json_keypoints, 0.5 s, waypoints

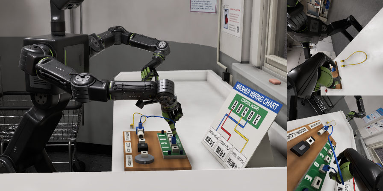R 609 -110 960, 24 21 -95, -45 89 9, 17, tips 15 24 125, 15 68 126, 6 44 75, -10 41 66, -21 39 59. L 320 372 1023, 40 -41 -82, 72 69 0, 17, tips 15 -24 125, 15 -70 126, 7 -43 74, -10 -40 66, -22 -39 59. Base. Camera 1174 -1719 1478, -38 90 -22, 92 40 0
{"right": {"points": [579.9, -136.0, 1073.8, 617.4, -126.6, 958.7, 601.1, -94.0, 961.9], "thumb": [15.3, 24.2, 124.9], "index": [15.2, 68.1, 125.7], "middle": [5.8, 43.6, 74.8], "ring": [-10.2, 40.5, 65.6], "little": [-21.5, 39.2, 59.1]}, "left": {"points": [271.8, 421.8, 1121.4, 333.0, 385.3, 1023.1, 306.2, 359.4, 1023.1], "thumb": [15.4, -24.2, 124.5], "index": [15.2, -69.7, 125.5], "middle": [6.6, -43.2, 74.3], "ring": [-9.8, -40.5, 65.9], "little": [-21.5, -39.5, 59.3]}, "base": [0.0, 0.0, 0.000]}

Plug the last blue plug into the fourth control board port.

{"right": {"points": [566.1, -157.9, 1125.0, 603.5, -148.2, 1009.9, 587.4, -115.9, 1013.1], "thumb": [15.2, 24.9, 124.3], "index": [14.3, 68.3, 125.3], "middle": [5.7, 43.6, 75.4], "ring": [-10.2, 39.8, 66.1], "little": [-20.9, 39.5, 58.5]}, "left": {"points": [271.9, 421.7, 1121.4, 333.0, 385.2, 1023.0, 306.3, 359.4, 1023.0], "thumb": [15.6, -23.6, 124.5], "index": [15.2, -69.9, 125.6], "middle": [6.6, -43.3, 74.5], "ring": [-9.8, -40.5, 65.7], "little": [-21.4, -39.4, 59.0]}, "base": [0.1, 0.0, 0.000]}
